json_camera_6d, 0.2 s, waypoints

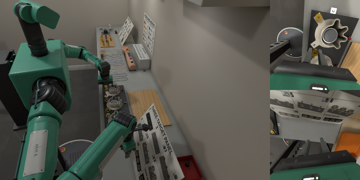R -46 286 765, -4 78 62, 48 56 -67, 36. L -230 -2 1319, -3 78 62, 99 -8 15, 22. Base. Camera 900, 3 -78 -62
{"right": {"position": [-0.046, 0.286, 0.765], "rotation": [0.877, -0.274, 0.394, 0.479, 0.562, -0.674], "gripper": 0.036}, "left": {"position": [-0.230, -0.002, 1.319], "rotation": [-0.168, -0.618, 0.769, 0.985, -0.080, 0.151], "gripper": 0.022}, "base": [0.000, 0.000, 0.000]}

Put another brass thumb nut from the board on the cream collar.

{"right": {"position": [-0.045, 0.286, 0.765], "rotation": [0.876, -0.275, 0.395, 0.480, 0.564, -0.672], "gripper": 0.036}, "left": {"position": [-0.237, 0.029, 1.341], "rotation": [-0.171, -0.618, 0.767, 0.985, -0.081, 0.154], "gripper": 0.000}, "base": [0.001, 0.000, 0.001]}
